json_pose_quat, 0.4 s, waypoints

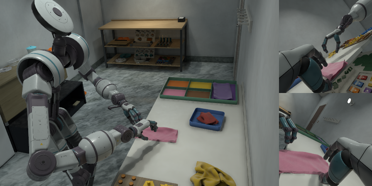R 575 -42 81, 31 43 -85, 50 69 53, 50, tips 22 24 153, 30 93 154, 6 95 154. L 444 138 37, 51 -43 -75, -57 48 -66, 51, tips 22 -22 153, 30 -94 155, 6 -94 154. Base. Camera 842 -1306 1024, -21 87 -45, 98 20 -7
{"right": {"position": [0.575, -0.042, 0.081], "rotation": [0.084, 0.298, 0.914, 0.260], "gripper": 0.050, "thumb": [0.022, 0.024, 0.153], "index": [0.030, 0.093, 0.154], "middle": [0.006, 0.095, 0.154]}, "left": {"position": [0.444, 0.138, 0.037], "rotation": [0.148, -0.394, 0.848, -0.323], "gripper": 0.051, "thumb": [0.022, -0.022, 0.153], "index": [0.030, -0.094, 0.155], "middle": [0.006, -0.094, 0.154]}, "base": [0.000, 0.000, 0.000]}

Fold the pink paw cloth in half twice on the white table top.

{"right": {"position": [0.436, -0.019, 0.056], "rotation": [0.177, 0.450, 0.812, 0.326], "gripper": 0.051, "thumb": [0.022, 0.022, 0.153], "index": [0.030, 0.094, 0.154], "middle": [0.006, 0.093, 0.155]}, "left": {"rotation": [0.149, -0.395, 0.847, -0.322], "thumb": [0.021, -0.022, 0.153]}}
